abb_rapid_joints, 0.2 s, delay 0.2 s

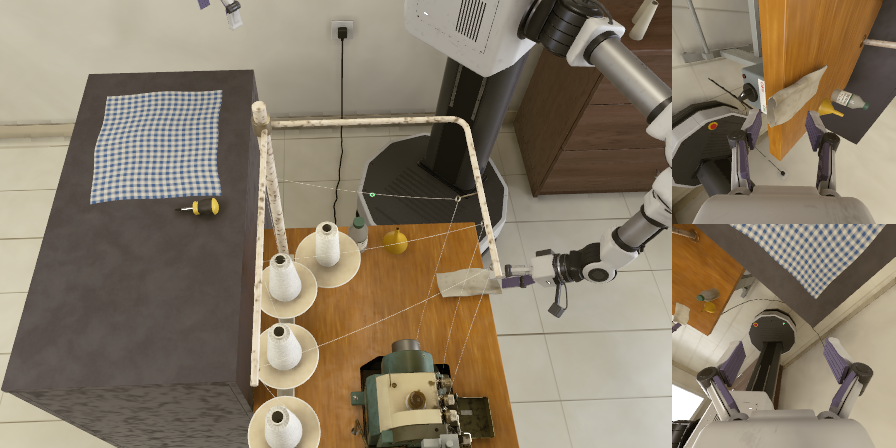R joints 152 6 78 0 -74 0, 584 -275 469, 0 9 -100, -5 -100 -9, 96. L joints 111 65 98 47 -37 -65, 433 438 25, 43 -65 -62, 45 -44 78, 58. Torso joints 657. Camera 1110 535 1196, -38 -36 -85, -68 73 0
T_ROB_R: MoveAbsJ [152.1,5.8,78.0,-0.1,-74.1,0.0], vmax, fine, tool0;
T_ROB_R: g_MoveTo 96.0;
T_ROB_L: MoveAbsJ [111.1,65.2,97.9,46.9,-36.9,-65.1], vmax, fine, tool0;
T_ROB_L: g_MoveTo 57.6;
Set_torso [657.3];

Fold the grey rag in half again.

T_ROB_R: MoveAbsJ [152.1,5.9,78.1,-0.1,-74.0,0.0], vmax, fine, tool0;
T_ROB_L: MoveAbsJ [101.7,62.5,92.6,57.9,-52.5,-76.6], vmax, fine, tool0;
